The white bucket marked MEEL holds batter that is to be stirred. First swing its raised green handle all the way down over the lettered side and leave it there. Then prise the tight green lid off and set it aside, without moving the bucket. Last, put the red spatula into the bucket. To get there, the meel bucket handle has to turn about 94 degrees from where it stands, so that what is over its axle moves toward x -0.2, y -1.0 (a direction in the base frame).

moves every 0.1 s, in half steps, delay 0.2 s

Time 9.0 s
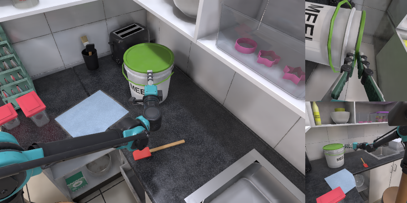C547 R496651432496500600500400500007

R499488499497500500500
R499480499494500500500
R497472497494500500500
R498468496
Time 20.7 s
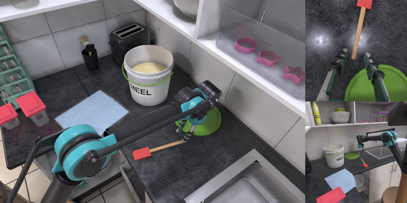C547 R533698382470595490469500595043

R499528499
R499514499
R499502499
hold
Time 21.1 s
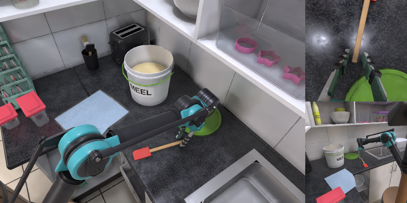C547 R533707382470595490469500595034

R499496499500500500466
hold
hold
hold
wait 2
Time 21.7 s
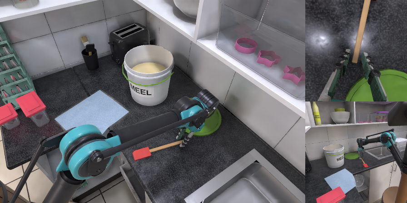C547 R533708382470595490469500595027

hold
hold
hold
hold
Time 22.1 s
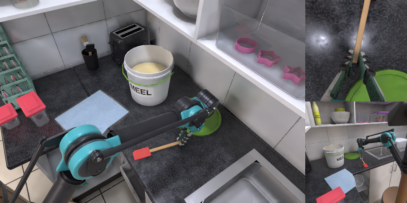C547 R533708382470595490469500595014

R499480499
R499464499
R497462497
R497468497
R499480499
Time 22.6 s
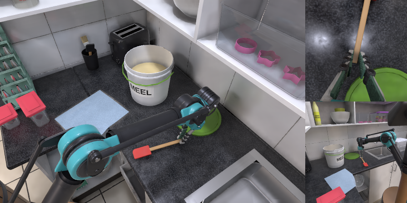C547 R533704382470595490469500595014

hold
R497496500
hold
hold
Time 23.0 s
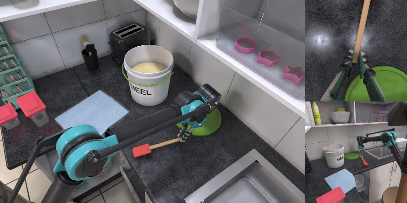C547 R533701382470595490469500595014

hold
R493468502503504497500
R486438506507508493500
R475416515512514487500
R468404525517518483500
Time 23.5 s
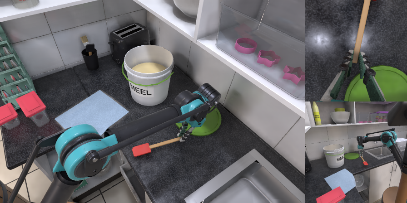C547 R533698382471595491470500595014

R465398531518520481500
R465398533519522480500
R467398538519522480500
R467400540519520480500
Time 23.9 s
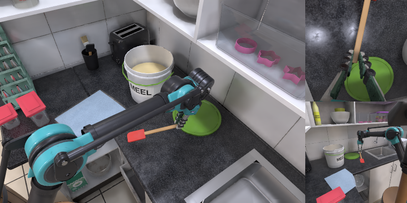C547 R527678387482598504482492598014

R470400543518518481500
R473400543518518481500
R474400544518518481500
R473400546516516480500
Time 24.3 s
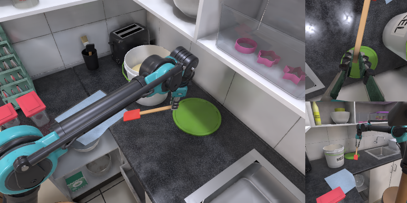C547 R521657396499598519495481598014

R471400547516516480500
R473402549516516480500
R476402549516514480500
R476402552515514478500
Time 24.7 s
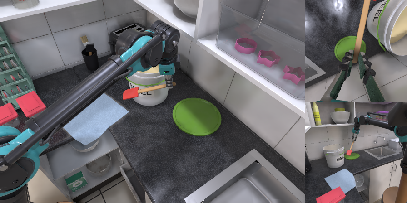C547 R515635407517594529504470595014

R474404553515516476500
R475410559515514473500
R475428570511510469500
R477452580503508465500
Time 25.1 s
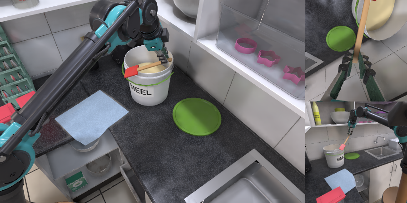C547 R510614418535587535510459591014

R482490582496502463500
R488526580488496466500
R496552574481494468500
R503566569479494469500
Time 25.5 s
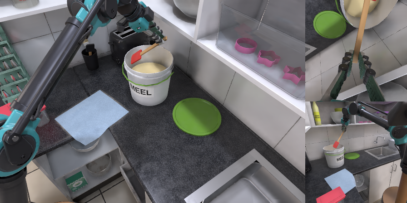C547 R506605435557574534504456590014

R510572565478494471500
R514574563477494472500
R520574566477494472500
R523574566478492474500
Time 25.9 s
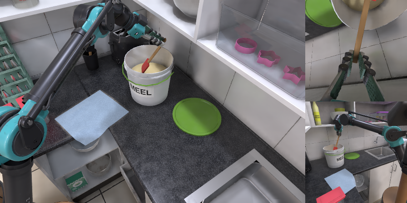C547 R507619451573563527490471595014

R526576563478492476500
R525576557480494478500
R521570542487496485500
R512560522493496490500
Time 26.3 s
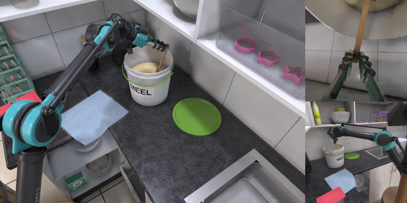C547 R513637466583551521481491598015

R504544507
R500530500
R499514499
hold
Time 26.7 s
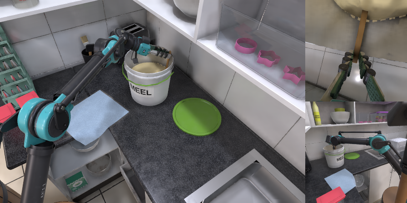C547 R516651472587545519478500598015

hold
hold
hold
R499496499500500500514
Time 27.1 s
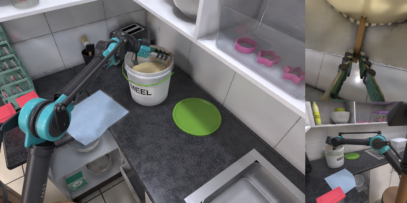C547 R516653473587546519478500598015

hold
hold
hold
hold
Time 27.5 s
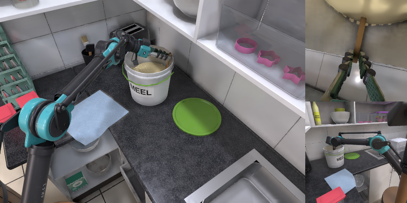C547 R516653473587546519478500598015

hold
R497496497
R486488495
R472478492
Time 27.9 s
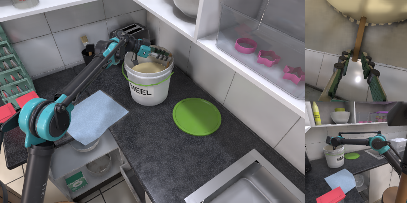C547 R516653473587546519478500598029

R467468491
R469462489500500500517
R464460474
R456460453500500500540
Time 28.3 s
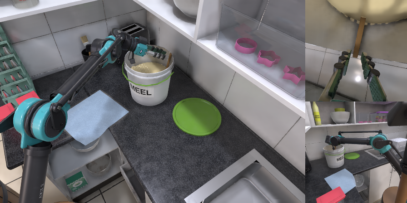C547 R513650472587546519478500598029

R440464438501500499540
R428472434501500499540
R421474433500502500540
R422474434499502501540
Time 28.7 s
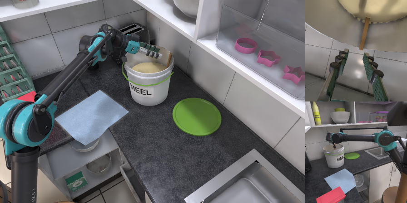C547 R502641463587545520478500598047

R435478444499500501540
R451484459500500500528
R473492477
hold
